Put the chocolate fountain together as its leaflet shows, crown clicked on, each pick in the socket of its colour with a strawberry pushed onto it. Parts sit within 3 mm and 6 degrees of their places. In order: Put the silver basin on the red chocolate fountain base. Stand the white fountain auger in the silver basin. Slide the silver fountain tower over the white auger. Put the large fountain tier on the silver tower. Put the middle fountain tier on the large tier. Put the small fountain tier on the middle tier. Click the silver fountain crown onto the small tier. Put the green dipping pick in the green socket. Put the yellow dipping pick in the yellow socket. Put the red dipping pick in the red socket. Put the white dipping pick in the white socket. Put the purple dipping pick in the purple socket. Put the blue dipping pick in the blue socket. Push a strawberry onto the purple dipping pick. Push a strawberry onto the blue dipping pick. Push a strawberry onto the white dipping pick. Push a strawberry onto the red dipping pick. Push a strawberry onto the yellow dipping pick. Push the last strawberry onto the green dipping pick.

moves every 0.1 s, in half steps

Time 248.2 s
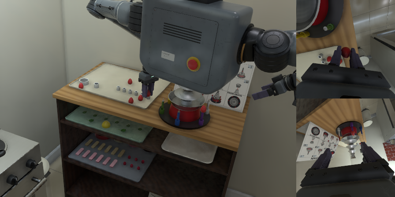C528 R628651550442564550435500424094e676556456 L506686593500600500426500433029e443582609

L540502446500532500500
L541502448500532500500
L543500451500534500500
L543498459500534500500
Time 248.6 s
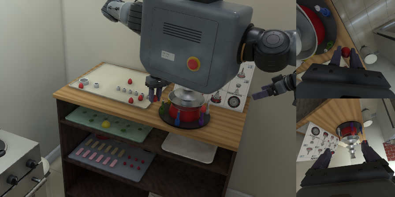C528 R628651550442564550435500424094e676555456 L517687580500600500410500457029e459586618

L541498469500532500500
L537500476500532500500
L534502479500532500500
L533502481500532500500e565504514
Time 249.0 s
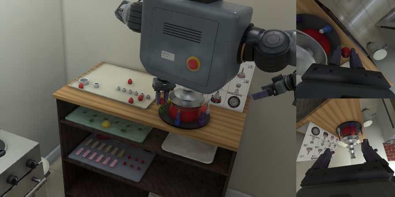C528 R628651550442564550435500424094e676555456 L525687575500600500402500480029e474590623

L533502483500532502500
L535502484500532500500
L535500482500532500500
L537500484500532500500
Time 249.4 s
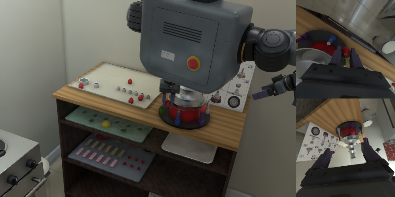C528 R628651550442564550435500424094e676555457 L532687571500600500400500505029e488591625

L546502490500532500500
L550504498498532500500
L550506504500526500500
L542504504500520500500
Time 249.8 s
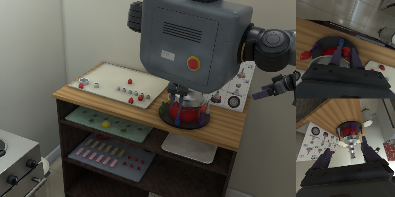C528 R628651550442564550435500424094e676555457 L543688571500600500404500526029e500592624

L531502501500516500500
L518500500500510500500
L508500500
hold
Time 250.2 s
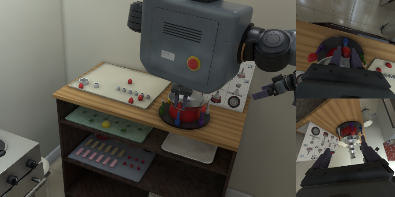C528 R628651550442564550435500424094e676555457 L547688571500600500405500532029e504592624

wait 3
L500502502
L501506504
L500506502
L498506500
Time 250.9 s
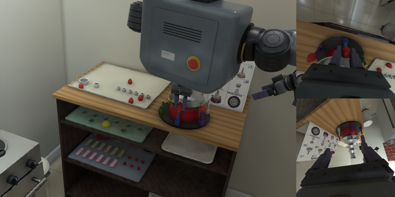C528 R628651550442564550435500424094e676555457 L546689571500600500405500532029e504592624

L498508500
L500508500
L500508500
L500506502
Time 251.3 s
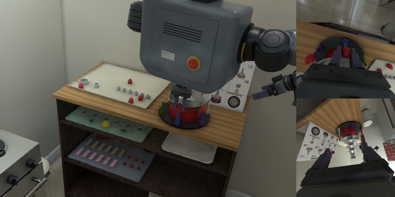C528 R628651550442564550435500424094e676555457 L546691571500600500405500532029e504593624

hold
L500500500
hold
L500500500500502500500
L500500500
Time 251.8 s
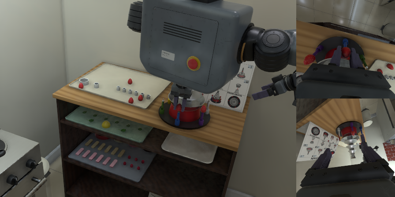C528 R628651550442564550435500424094e676555457 L546691571500600500405500532029e503593624

hold
hold
L500504500
L500510500
L500514500
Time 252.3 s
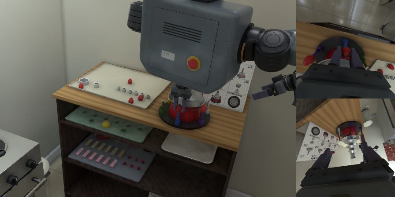C528 R628651550442564550435500424094e676555457 L546692571500600500406500533029e503594623

L500514500
L500510500
hold
L498506501
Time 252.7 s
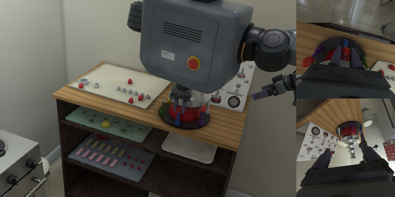C528 R628651550442564550435500424094e676555457 L546694571500600500406500533029e503595623

hold
L498506500
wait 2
L498500500
L498494500
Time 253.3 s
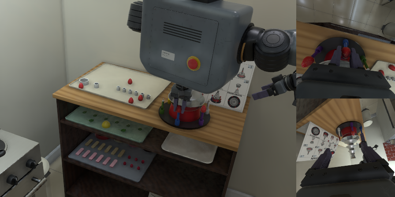C528 R628651550442564550435500424094e676555457 L546694571500600500406500533029e503595623

L500488500
L500484500
L500486500
L500490500
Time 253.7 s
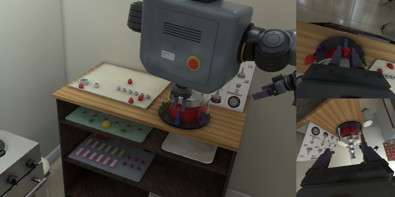C528 R628651550442564550435500424094e676555457 L546691571500600500406500533029e503593624

L500494498
hold
hold
L500500500
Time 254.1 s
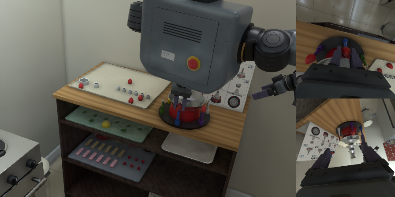C528 R628651550442564550435500424094e676555457 L546690571500600500406500533029e504593624

hold
L500508500
L500514500
L500516500
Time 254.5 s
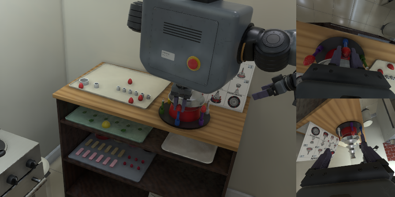C528 R628651550442564550435500424094e676555457 L546692571500600500406500533029e503594624

L500514500
L500510500
L502508500
hold
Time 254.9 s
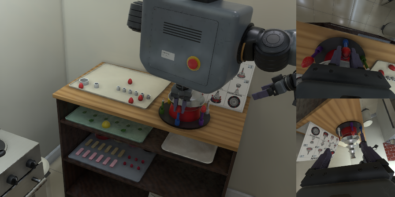C528 R628651550442564550435500424094e676555457 L546694571500600500406500533029e503595623

hold
hold
L498504500500500500523
L498502500
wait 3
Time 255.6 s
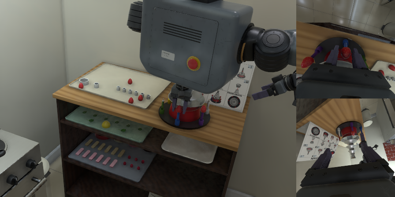C528 R628651550442564550435500424094e676555457 L546694571500600500406500533050e503595623

hold
hold
L499488496
L496474491500498498500
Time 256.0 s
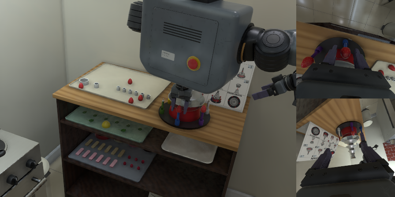C528 R628651550442564550435500424094e676555457 L546693571500600500406500533052e503595623

L491466479
L483462467500496500500e528470503
L472468462500488500500e534464502
L459478465500480500500e516482502
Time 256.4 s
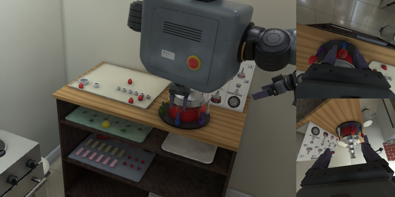C528 R628650550442564550435500424094e676555457 L542685565501600500404501528052e508589624

L450488484498474501500e478496505
L453496509498470501500
L451500523500468500500
L451500523500468500500
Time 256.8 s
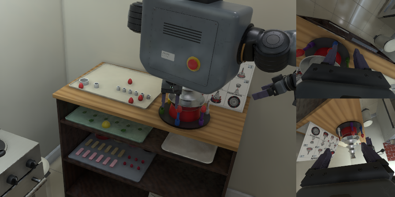C528 R628651550442564550435500424094e676555456 L532684565501600500400501507052e498588625

L452500521500466500500e412502497
L453500524500466500500e407500492
L458500531500468500500e406490488
L463500541500468500500e406482481
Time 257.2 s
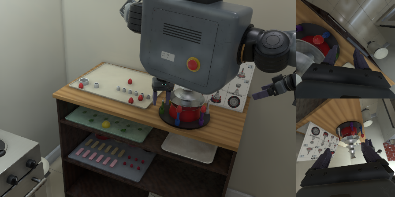C528 R628651550442564550435500424094e676556456 L522684571501600500402501481052e478587624

L468500548500468500500
L469500552500468500500
L471502553500468500500
L469502550500468500500
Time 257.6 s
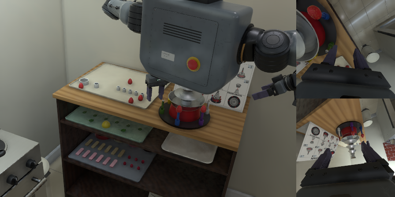C528 R628651550442564550435500424094e676556456 L515684580501600500408501460052e458583618

L467502550500466500500
L467500550500466500500
L469498552500468500500
L470500556500468500500
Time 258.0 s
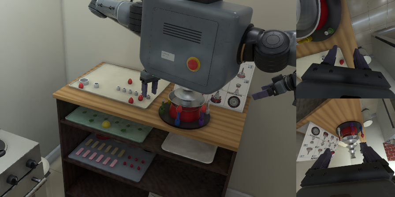C528 R628651550442564550435500424094e676556456 L508684593501600500423500436052e444580610

L469504560500468500500
L469506567500468502500
L471504575500468500500
L474500582502468500500
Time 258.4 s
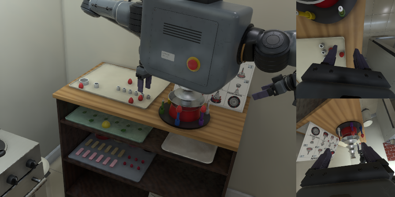C528 R628651550442564550435500424094e676556456 L501685608501600499441500419052e437579604

L472500584502470500500
L473502586500470500500
L473502586500470500500e507492506
L475500587500470500500
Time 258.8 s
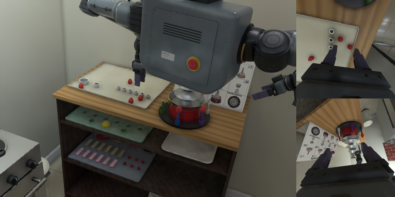C528 R628651550442564550435500424094e676555456 L495685626500600500462500408052e436578604

L475502585500470500500
L474504582502470500500
L474506580502470500500
L475510578500472500500
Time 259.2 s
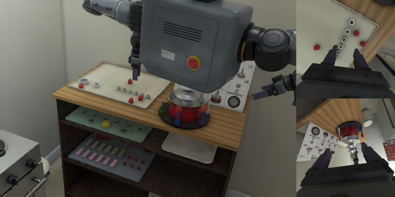C528 R628651550442564550435500424094e676555457 L490686643501600500481500402052e439578607

L477512579500476500500
L478514581500478500500e540502530
L478516581502478500500
L476518583502480500500
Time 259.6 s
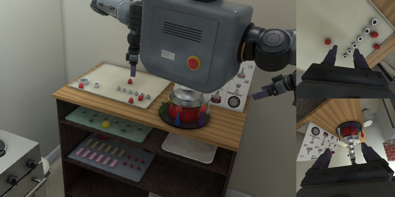C528 R628651550442564550435500424094e676555457 L485689661501600499500499400052e448579613

L477524577500482500500
L483528572500484500500
L487538552501490502500
L491546531501496502500
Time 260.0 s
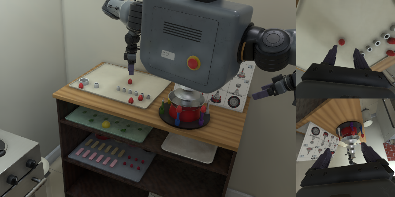C528 R628651550442564550435500424094e676555457 L480695678501600499513499401052e461584619

L494542517
L497532512
L500516508
L500506502
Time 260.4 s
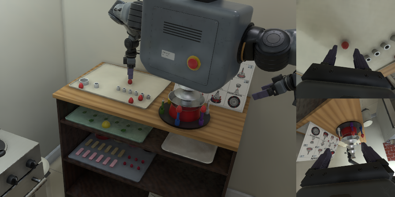C528 R628651550442564550435500424094e676555457 L480703681500600499514499401052e467590621

hold
hold
L500504502
L499510504
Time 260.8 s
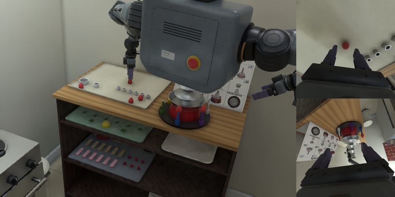C528 R628651550442564550435500424094e676555457 L480703681500600500514500401052e467590621

L501518502
L501526502
L501532502
L500534502
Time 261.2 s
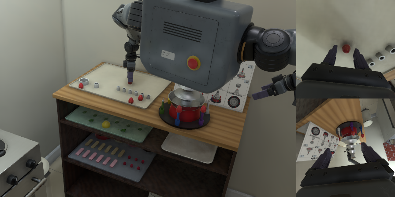C528 R628651550442564550435500424094e676555457 L480709682500600500514500401052e472594621

L500530500
L500524500
L500518500
L500512500
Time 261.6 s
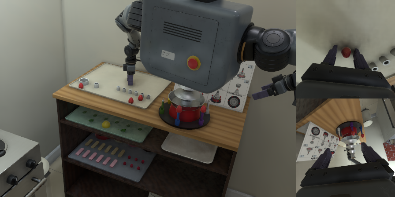C528 R628651550442564550435500424094e676555457 L480714681500600500514500401052e475599620

L500506500
hold
hold
L500500498500500500494
hold
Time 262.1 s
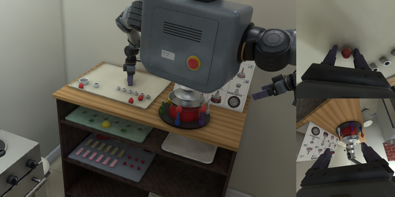C528 R628651550442564550435500424094e676555457 L480715681500600500514500401052e476600620

L500500498
hold
L500500500500500500494
hold
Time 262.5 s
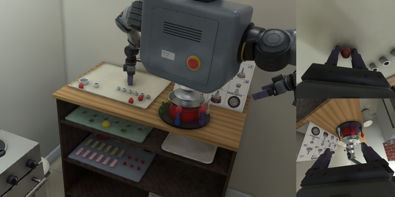C528 R628651550442564550435500424094e676555457 L480715681500600500514500401040e475600620

L500500500500500500494
hold
L500500500500500500494
hold
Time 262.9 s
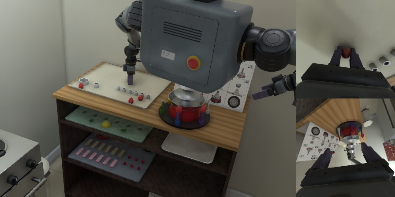C528 R628651550442564550435500424094e676555457 L480715681500600500514500401029e475600620

L500500500500500500494
hold
L500500500500500500494
hold
L500498500
L500486500
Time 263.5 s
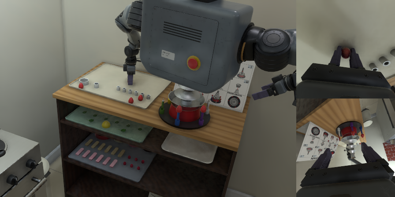C528 R628651550442564550435500424094e676555457 L480714681500600500514500401029e475599620

L500472500
L502456500
L507444496
L528438488
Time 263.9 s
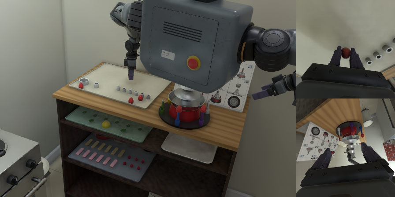C528 R628651550442564550435500424094e676555457 L481706681500600500514500401029e469592621

L546436478
L558442471
L562452466
L567466463
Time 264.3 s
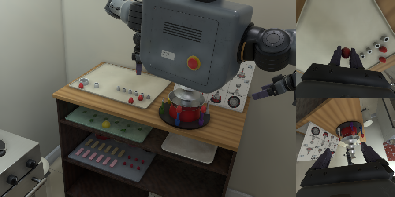C528 R628651550442564550435500424094e676555457 L492693675500600500514500401029e462583620

L573476460500498500500
L577484461500496500500e515488508
L579486462
L579486464498498500500
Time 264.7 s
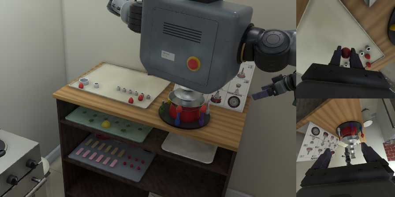C528 R628651550442564550435500424094e676555456 L509689666500600501516501401029e465581621

L575488461498496500500
L576488459500496500500
L579488455500496500500
L579490455
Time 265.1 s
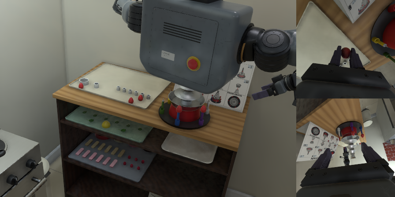C528 R628651550442564550435500424094e676555457 L528685656500600500519500402029e471581623

L580492458500498500500
L580494460500496500500
L581494462e555500509
L582498466e562500507
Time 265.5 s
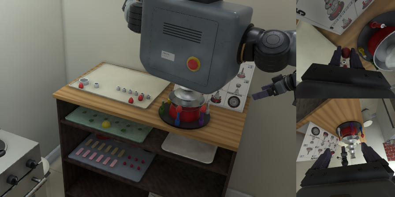C528 R628651550442564550435500424094e676555456 L546684647500600500521500402029e482582625

L582500468500498500500e566506506
L585504465e569510502
L585504463e571510497
L585498465e573506495
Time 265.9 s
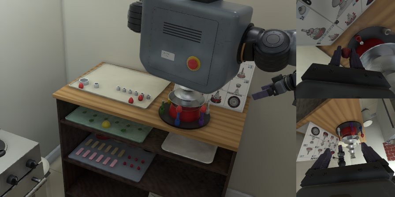C528 R628650550442564550435500424094e676555456 L565684639500600500522500402029e498584626

L584498467
L572500456500502500500
L567500444500504498500
L561504436500506498500
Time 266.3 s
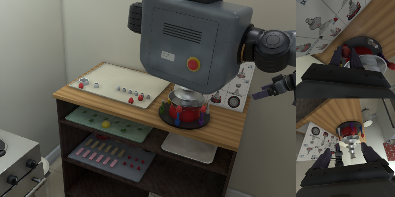C528 R628651550442564550435500424094e676556456 L581685629500600500520500402029e512585624

L554508429500508500500
L544508422500510500500
L534506420500508500500
L517508428500506500500
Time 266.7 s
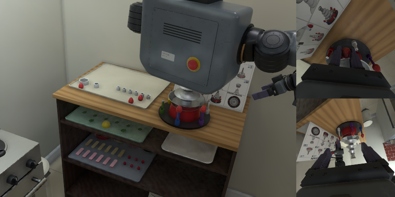C528 R628651550442564550435500424094e676556456 L590686612500600501513500401029e522588621

L502510439
L497510452498504500500
L497506468
L498504483
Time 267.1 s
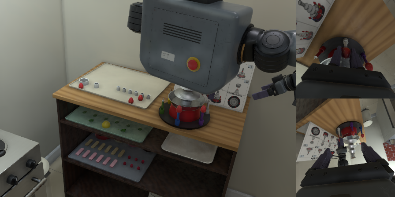C528 R628651550442564550435500424094e676556456 L589688603501600500511500401029e524590620

hold
hold
hold
L501500504
L501502506
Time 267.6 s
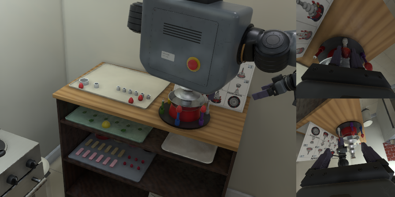C528 R628651550442564550435500424094e676556456 L589688603501600500511500401029e524590620

hold
L500504502
hold
L498502501
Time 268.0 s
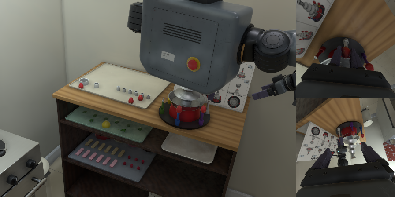C528 R628651550442564550435500424094e676556456 L589689603501600500511500401029e524591619

hold
hold
hold
L502502499
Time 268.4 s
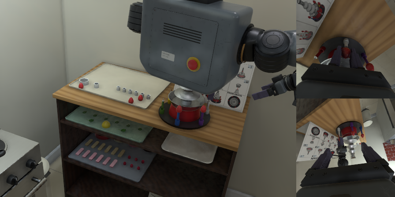C528 R628651550442564550435500424094e676556456 L589689604501600500511500401029e523591620

L502504499
L500504500
L500504502
L500506502
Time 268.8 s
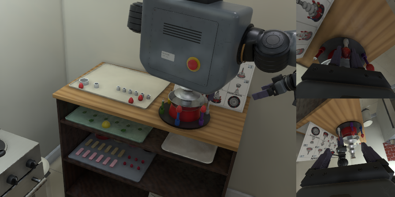C528 R628651550442564550435500424094e676556456 L589690604501600500511500401029e524591619

L500508500
L500508500
L500506500
hold
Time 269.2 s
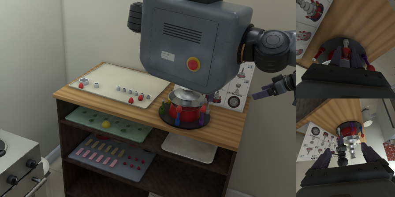C528 R628651550442564550435500424094e676556456 L589692603501600500511500401029e524592619

hold
L501500502
hold
L500500500
hold
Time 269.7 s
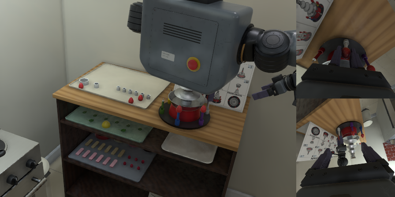C528 R628651550442564550435500424094e676556456 L589692604501600500511500401029e524592619

L500502500
L498506500
L498512500
L500514500
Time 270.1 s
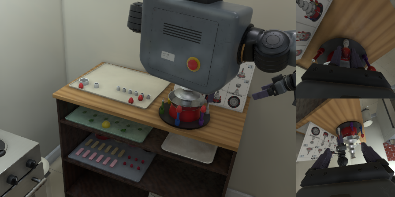C528 R628651550442564550435500424094e676556456 L589693604501600500511500401029e524593619

L500510500
L500510500
hold
L496510499
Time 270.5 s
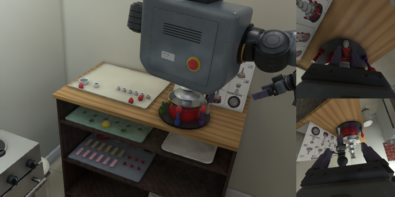C528 R628651550442564550435500424094e676556456 L589694604501600500511500401029e524593619

hold
hold
L496504499
L496496499
L498490501
